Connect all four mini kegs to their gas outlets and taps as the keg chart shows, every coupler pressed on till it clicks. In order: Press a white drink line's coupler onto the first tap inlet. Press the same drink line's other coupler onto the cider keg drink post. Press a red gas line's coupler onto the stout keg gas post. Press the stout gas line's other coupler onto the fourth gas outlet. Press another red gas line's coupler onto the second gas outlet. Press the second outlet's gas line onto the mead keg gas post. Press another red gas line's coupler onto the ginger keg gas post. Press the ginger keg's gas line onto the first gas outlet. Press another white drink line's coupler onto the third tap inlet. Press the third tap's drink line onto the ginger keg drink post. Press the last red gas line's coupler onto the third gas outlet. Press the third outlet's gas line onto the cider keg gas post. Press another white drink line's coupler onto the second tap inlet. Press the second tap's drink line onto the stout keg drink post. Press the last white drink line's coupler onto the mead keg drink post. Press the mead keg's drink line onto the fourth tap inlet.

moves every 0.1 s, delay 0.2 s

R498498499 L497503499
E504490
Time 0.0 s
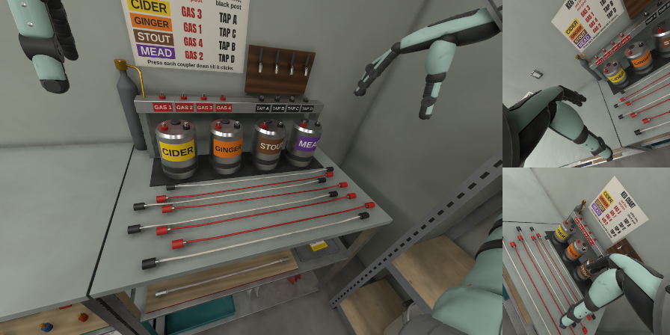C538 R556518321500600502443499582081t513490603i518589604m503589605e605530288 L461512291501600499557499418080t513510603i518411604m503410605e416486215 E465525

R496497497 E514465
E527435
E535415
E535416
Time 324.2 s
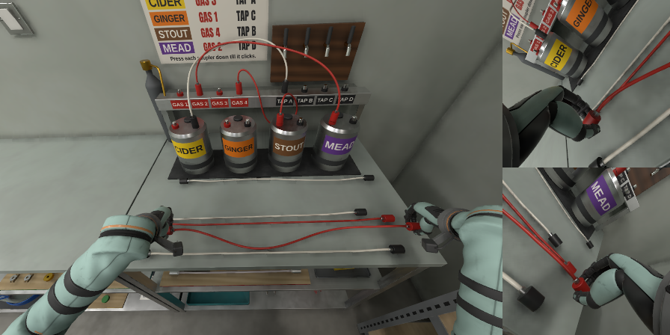C544 R603616310516598506507493599018t512524604i518554605m503555605e581621234 L437614311486599503510505401017t513477604i517447605m504448605e388613246 E500532

R487478504505506509500 L493487508505494491500
R487479504505505508500e502496509 L493488509504494492500
R487479503504505508500 L493488510505494492500
R486480505504506509500 L492489512505493492500
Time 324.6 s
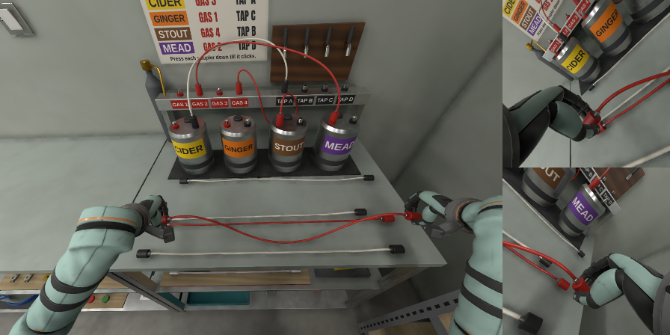C544 R597606312504599513518487598018t512524604i518554605m503555605e581620240 L437605314498599511520511403017t513477604i517447605m504448605e392614248 E500532

R486481506505506509500 L491490513505494491500
R486481507505506508500 L492491514505494491500
R486480507505505508500 L493492514505494491500
R487482507505505509500e499497509 L493491515505494492500
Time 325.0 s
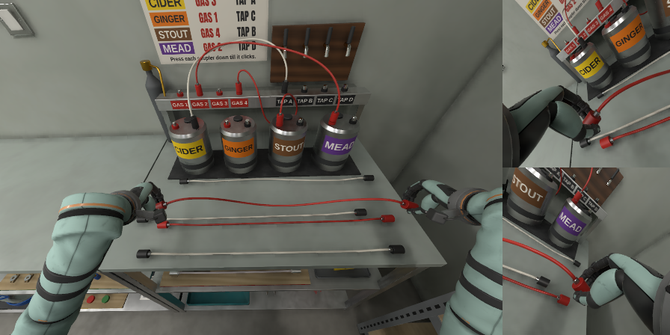C544 R592597315492597521529482594018t512524604i518554605m503555604e581618246 L435598320509598519530516406017t513477604i517447605m504448605e394614251 E500532

R487483507505506509500 L493491515505494492500
R487484507505506508500 L493492514506494491500
R488484507505505508500 L493493512506494491500t501483495m500506499e519497523
R488484507505505509500t503515496 L494492510506494492500
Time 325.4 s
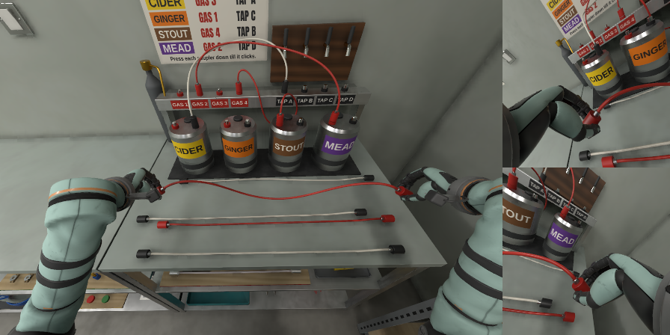C544 R587590319482594530540479589018t512524604i518554605m503555604e579617252 L434592326519594529541519411017t513477604i517447605m504448605e395613254 E500532

R488484508504506509500 L494491509505495492500
R487485508504506508500e494498508 L495490509505495491500
R486487507505506508500 L495490508506494491500
R486487507505506508500 L495491508506494492500
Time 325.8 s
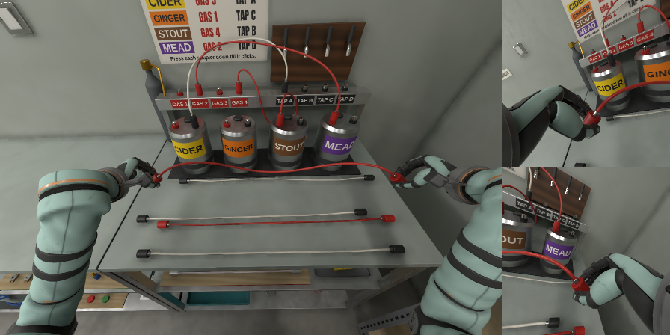C544 R583583323473588539550479584018t513524604i518554606m503555604e575615258 L433586331528588539551521416017t513477604i517447605m504448606e396612256 E500532

R487487506505506508500 L494491508505494492500
R487489506505505508500 L495490508505494491500
R488490506505505508500 L496491508506494491500
R488489507505506509500 L495491508506494492500e521495523
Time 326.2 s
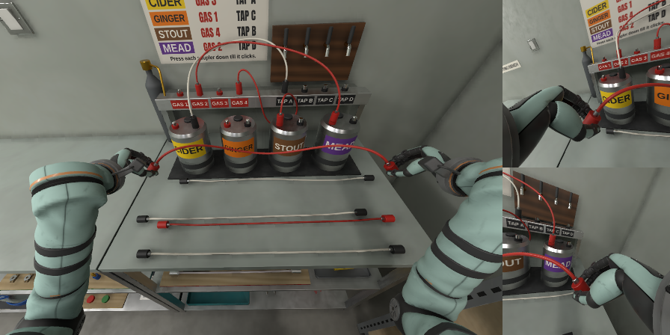C544 R578577327466580549560479577018t513524604i518554606m503555604e569615262 L432579334534580549561521423017t513477604i517447605m504447606e398612258 E500532

R487488508505506509500 L495490508505495492500
R487489509505506508500 L495491508505495492500
R488489509505506508500 L496492508505494492500
R488490508505505508500 L495492508506494491500
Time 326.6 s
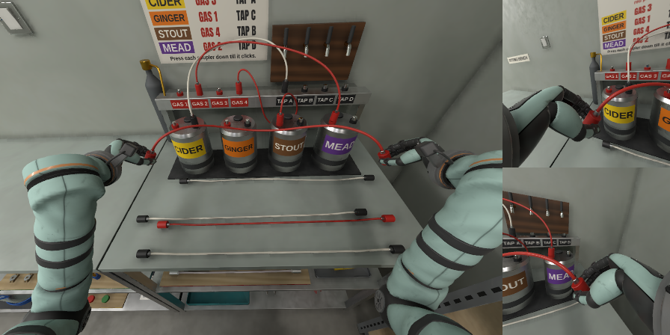C544 R573572331461571559570482569018t513524604i518554606m503555604e562614266 L431573338539571558569519431017t513477604i517447605m504447606e400611261 E500532

R488490508505505508500 L495492508506494491500
R488490509505506508500 L495493507505494492500
R488491510505506508500e511500497 L495493507505495492500
R488492510505506508500e519500495 L495493507506495491500
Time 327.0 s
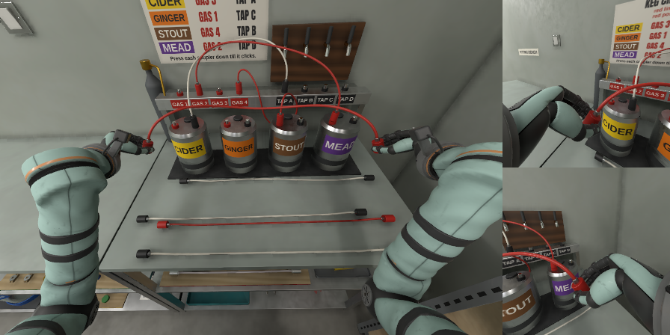C544 R569566335458560568578486561018t513524604i518554606m503555604e556613269 L430568342541561568578515439017t513477604i517447605m504447606e403611263 E500532

R489492509505506509500 L495493507506494491500
R490492508505506509500e510501496 L495493507505494492500
R489493508505506508500e515501494 L495493506505494492500
R488493509505505508500e519501494 L496494506506495491500
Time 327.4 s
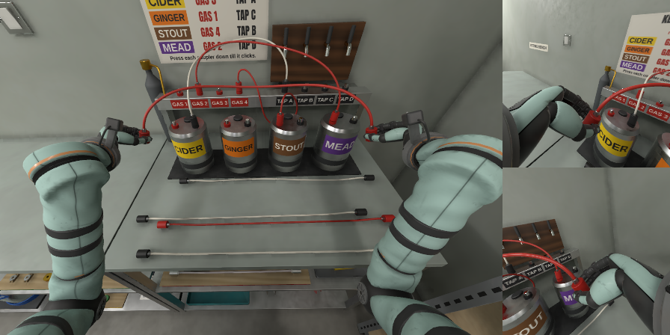C544 R565562340457549576585493553018t513524604i518554605m503555604e555612270 L429563345542549576584510447017t512477604i517447605m504447606e405611265 E500532

R488494509505505508500 L496495506506495492500
R489495508505505507500e513502496 L496496506505495493500
R490496507504504506500t501515496i499488496m500496500e517502495 L497497505504496493500
R493498505502503505500e520501495 L497499504502497495500
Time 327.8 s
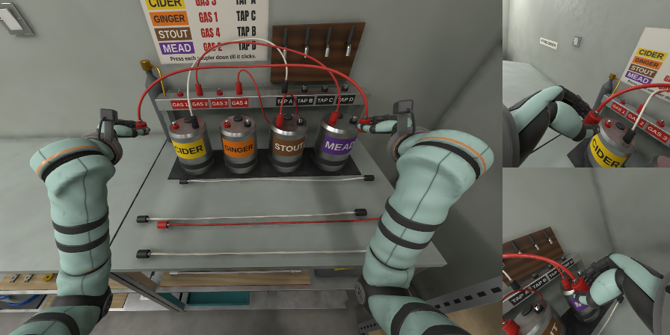C544 R561558344458537583589499545018t513524604i518554605m503555604e555611271 L429559348541537583589504455017t512477604i517447605m504447606e408611267 E500532

R495499502501502503500 L497500502501498497500i500510497m500507497
R496500500501501501500e520502493
hold
L498503500500499500500
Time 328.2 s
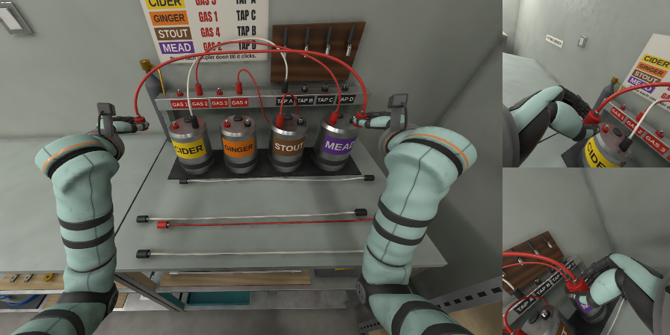C544 R560557345460533585591503542018t512524604i518554605m503555605e556611271 L428558349540533586590501457017t512477604i517447605m504448606e410611267 E500532

hold
hold
hold
hold
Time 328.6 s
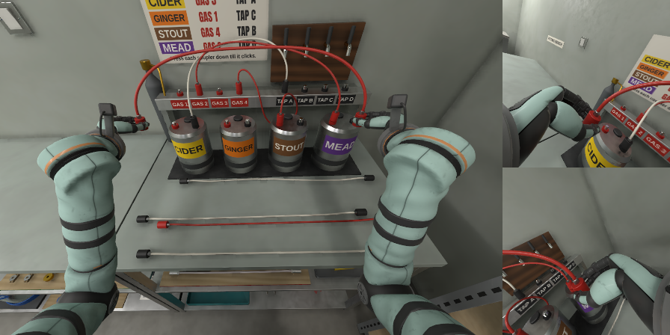C544 R560557345459532586591503542018t512524604i518554605m503555605e556611271 L429558349539533586591501458017t512477604i517447605m503448606e410611267 E500532

L496503501
R497502501 L496504501
R497503501
L497503501
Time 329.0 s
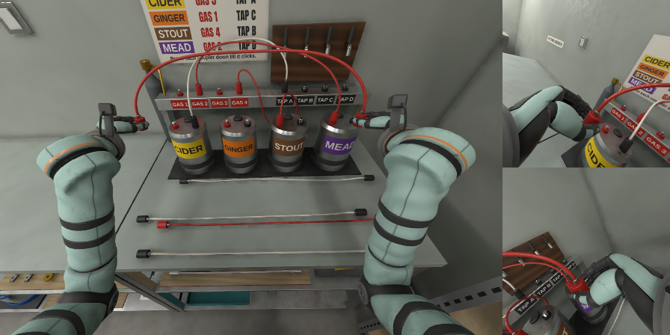C544 R560557346459532585591503542018t512524604i518554605m503555605e556611271 L428558349539533586591501458017t512477604i517447605m503448606e409611267 E500532

hold
hold
B502500500
B513500500
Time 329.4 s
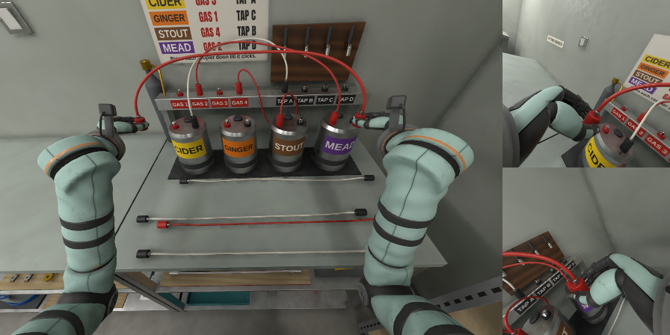C544 R560557346459532585591503542018t512524604i518554605m503555605e556611271 L428558349539533586591501458017t512477604i517447605m503448606e409611267 E500532

R497502501499500500500 B527500500
B538500500
B542499500
R498502503 B537499500
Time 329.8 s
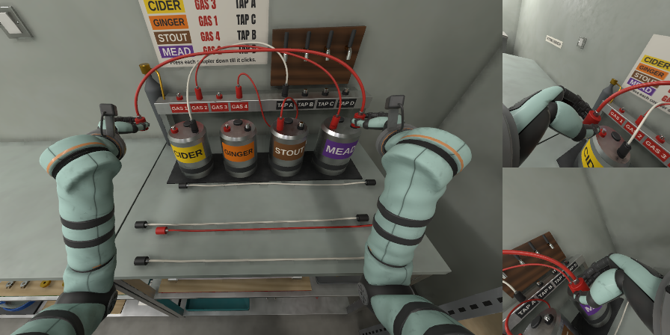C544 R560557347460533585591503542018t512524604i518554605m503555605e556611273 L428558350539533586591501458017t512477604i517447605m503448606e409611269 E500532

L503495492501501500500 B525500500
L511485479e509494510
hold
hold
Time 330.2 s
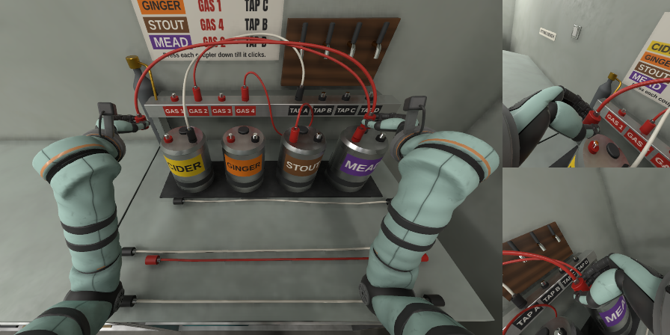C546 R566557338460535585591503542018t512524604i518554605m503555605e566610258 L434559341540534585591500458017t512477604i517447605m503448606e421609257 E500532

hold
R489502510
hold
L494504504
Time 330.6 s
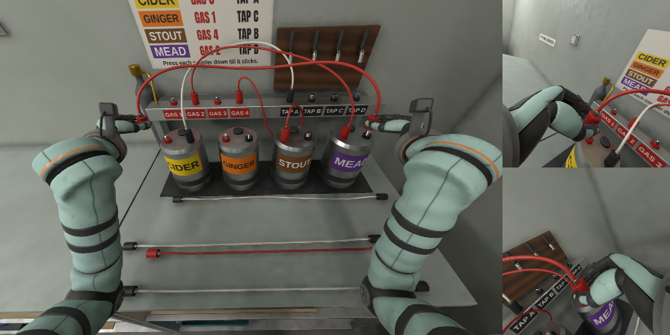C545 R565556342459532586591503542018t512524604i518554605m503555605e561611267 L433557345540533586591502458017t512477604i517447605m503448606e416610266 E500532

hold
Rt502515495m501495498
hold
R498499498500500500500 L497501499500500500500
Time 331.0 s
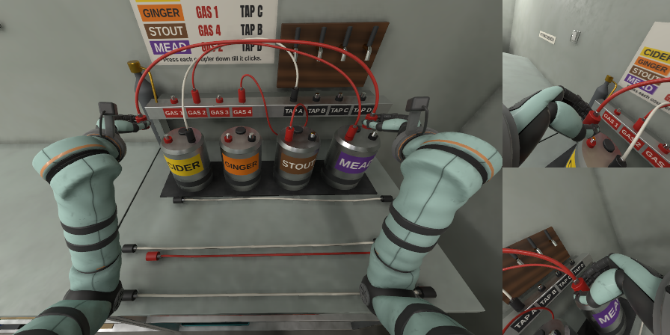C545 R565556341460533585591503542018t512524604i518554605m503555605e562610265 L433557344540533586591501458017t512477604i517447605m503448606e416609264 E500532

L497502500
hold
hold
hold
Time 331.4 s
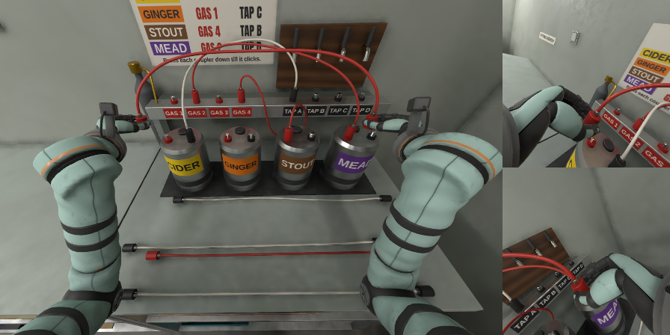C545 R565557341460533585591503542018t512524604i518554605m504554605e562610265 L433558344539533586591502458017t512477604i517447605m503448606e416609263 E500532

R497499498
Lt503483495
hold
hold
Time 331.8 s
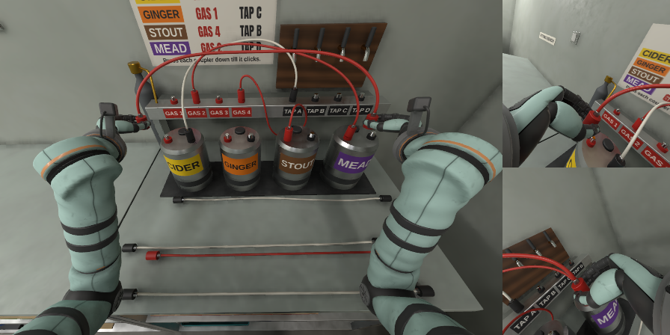C545 R565556341460533585591503542018t512524604i518554605m504554605e562610265 L433557344539533586591502458017t513477604i517447605m503448606e416610264 E500532

hold
hold
R493499499 L498499501t501484495i500509497
R487498499500499500500t502514496i500490497m500496499 L497498505
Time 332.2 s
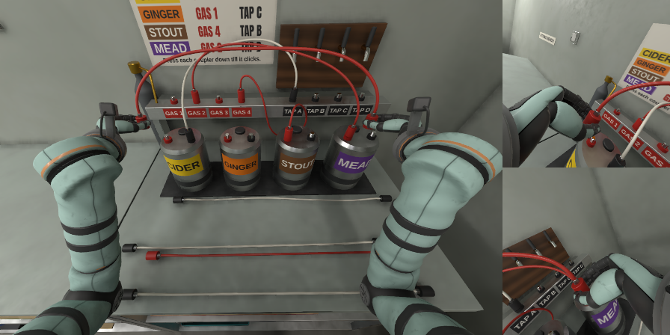C545 R565556341460533585591503542018t512524604i518554605m504554605e562610265 L433557344539533586591502458017t513477604i517447605m503448606e416610264 E500532

R480498499499498501500m500496498 L497498509501500499500t501485495i500508497m500506497
R474499499499497502500t502513496e508499500 L498498512t501485496
R470499500499497502500e514498501 L499498514501500499500m500506498
R469498501499497502500m500497499e514496503 L499497514t501486496
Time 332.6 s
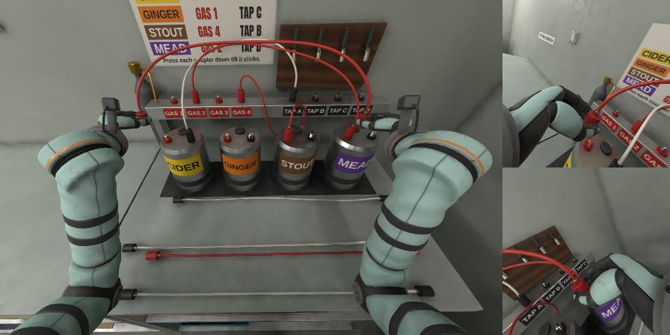C545 R558556341457533584590505544018t513524604i518554605m504554605e559610266 L433556349539532586591502458017t513477604i518447605m503448606e416608266 E500532

R469499502499497502500e513495503 L498496514501500500500
R469500501499496502500e509496503 L497497514502500499500
R470500501498496502500e509497503 L496498514
R471500502499497502500e512495504 L497498514
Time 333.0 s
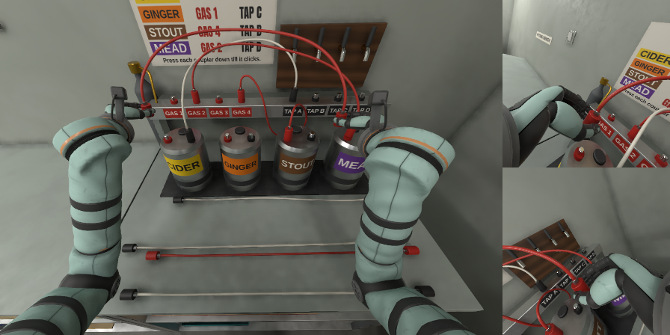C545 R545556342452532582588509547018t513524604i519553605m504555605e557608269 L432555356539531587591502458017t513477604i518447605m503448606e414604269 E500532

R471500502499497502500 L497499515501500499500
R470501502499496502500e505497503 L497499515502501499500
R468501502500496501500 L496498515
R468503502 L495499514501500500500
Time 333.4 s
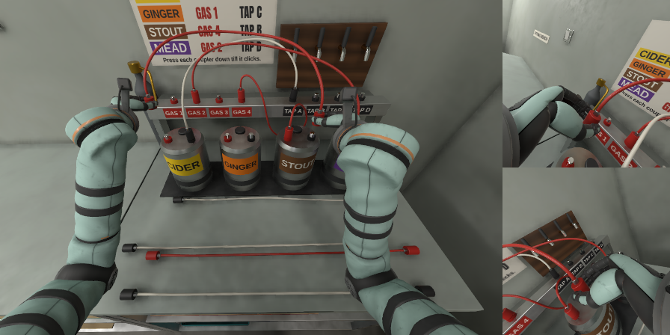C545 R533556344448532579585513551018t513524604i519553605m504555605e553606271 L432554364540529587591502458017t513477604i518447605m503448606e413601271 E500532

R468505502501497500500e507499500 L496499514
R467506501 L498499515501500499500
R469506500501497501500 L500500515502500499500e506485514
R469506500e508499502 L500502515
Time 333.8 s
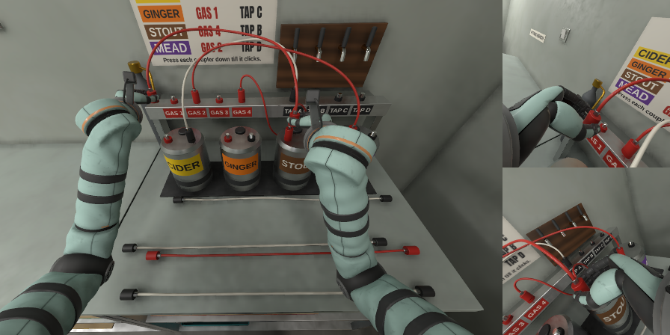C545 R520558345445531577583513554018t513524604i519554605m504555605e548605271 L431553371540528587591502458017t513477604i518447605m503448606e412597274 E500532

R469507501500497500500 L499503515
R470509502501497500500 L498502514
R471510503501497500500 L499502514501500499500
R472511504501497500500e511497504 L499503515
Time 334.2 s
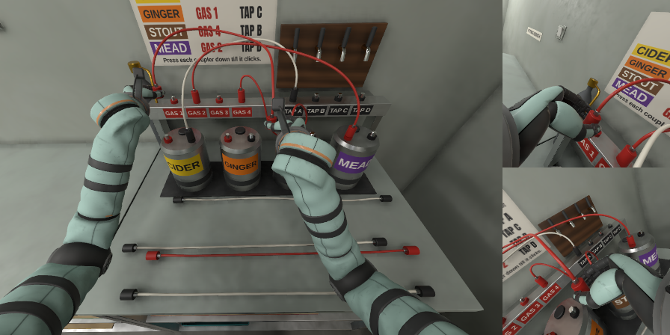C545 R507561346442529576581513557018t513524604i519554605m504555605e545605271 L432554379540527588591503458017t513477604i518447605m503448606e412594277 E500532

R474510506501497501500 L499504515
R476509508501497500500 L498505514
R475510509501498499500 L497505513
R474511511502499497500e509491510 L497506513501500500500
